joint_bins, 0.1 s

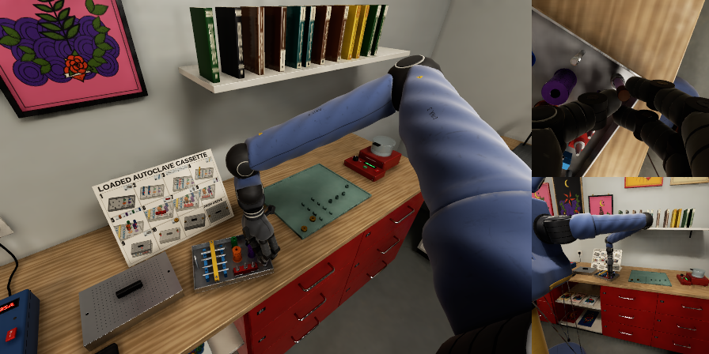R joints 102 41 -120 120 -73 2 -35, 597 -243 69, -11 -9 -99, -92 -37 14, 0, tips 0 -11 176, 15 14 179, -15 3 175. Torso joints 782. Base. Camera 137 -44 754, 73 -34 -59, -42 -91 0

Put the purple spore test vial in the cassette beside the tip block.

128 128 128 128 128 128 128 0 128 128 128 128 128 128 128 128 128 128 128 128 128
